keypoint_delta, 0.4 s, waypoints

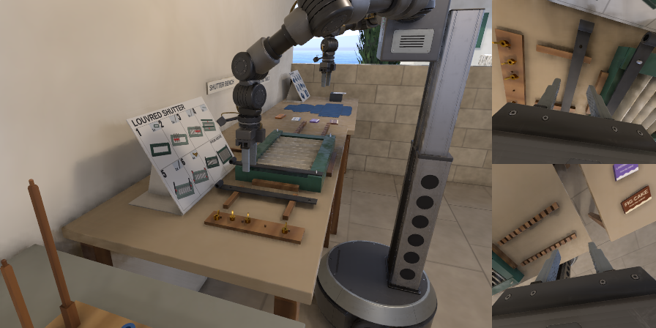R 459 206 1780, 0 100 0, 60 0 80, 54. L 10 338 858, 0 100 0, 35 0 94, 51. Base. Camera 446, 0 37 93, 100 0 0

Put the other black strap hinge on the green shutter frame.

R500500500 L540572484500500501500500501 B500500500
